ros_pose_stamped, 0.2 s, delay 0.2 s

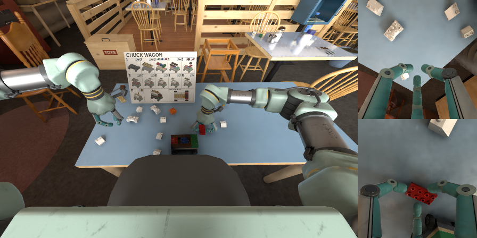R 475 -131 726, 0 0 -100, -100 6 0, 46, tips 0 -31 133, 27 15 132, -27 15 132. L 418 284 863, -1 -1 -100, -34 -94 2, 21, tips 0 18 146, 16 -9 146, -16 -10 147. Base. Head 0 52. Camera 101 1 1284, 62 0 -79, 0 -100 0
right_pose: {position: {x: 0.4753, y: -0.1309, z: 0.7256}, orientation: {x: -0.687, y: 0.727, z: 0.001, w: 0.000}}
right_gripper: {position: 0.0460}
right_thumb: {thumb_x: 0.0000, thumb_y: -0.0312, thumb_z: 0.1328}
right_index: {index_x: 0.0269, index_y: 0.0153, index_z: 0.1324}
right_middle: {middle_x: -0.0267, middle_y: 0.0153, middle_z: 0.1322}
left_pose: {position: {x: 0.4178, y: 0.2838, z: 0.8631}, orientation: {x: 0.985, y: -0.174, z: -0.005, w: 0.008}}
left_gripper: {position: 0.0209}
left_thumb: {thumb_x: 0.0000, thumb_y: 0.0183, thumb_z: 0.1464}
left_index: {index_x: 0.0160, index_y: -0.0093, index_z: 0.1464}
left_middle: {middle_x: -0.0158, middle_y: -0.0096, middle_z: 0.1470}
base: {forward: 0.0000, left: 0.0000, turn_left: 0.000}
head: {pan: -0.001, tilt: 0.901}

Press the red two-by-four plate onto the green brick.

right_pose: {position: {x: 0.4756, y: -0.1296, z: 0.7212}, orientation: {x: -0.687, y: 0.727, z: 0.001, w: 0.001}}
right_gripper: {position: 0.0463}
right_thumb: {thumb_x: 0.0000, thumb_y: -0.0312, thumb_z: 0.1331}
right_index: {index_x: 0.0266, index_y: 0.0151, index_z: 0.1328}
right_middle: {middle_x: -0.0268, middle_y: 0.0151, middle_z: 0.1323}
left_pose: {position: {x: 0.4178, y: 0.2840, z: 0.8631}, orientation: {x: 0.985, y: -0.174, z: -0.005, w: 0.007}}
left_thumb: {thumb_x: 0.0000, thumb_y: 0.0181, thumb_z: 0.1462}
left_index: {index_x: 0.0158, index_y: -0.0091, index_z: 0.1464}
left_middle: {middle_x: -0.0163, middle_y: -0.0103, middle_z: 0.1473}
base: {forward: 0.0001, left: 0.0000, turn_left: 0.000}
head: {pan: 0.002, tilt: 0.900}
